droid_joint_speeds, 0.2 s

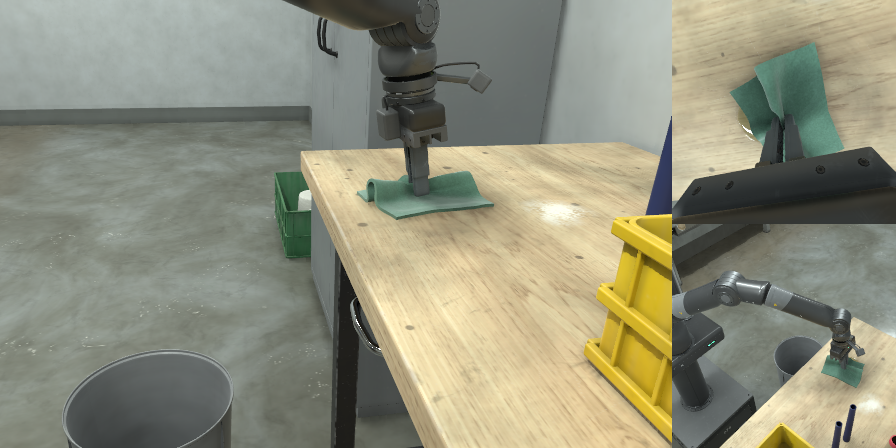R joints -24 53 4 55 -8 63 25, 765 331 919, 17 2 -98, 7 -100 0, 6. Camera 508 -379 1164, 18 91 -38, 98 -19 2

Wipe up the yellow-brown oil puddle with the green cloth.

[-0.28, 0.02, -0.02, -0.05, -0.02, 0.04, 0.28, 0.94]
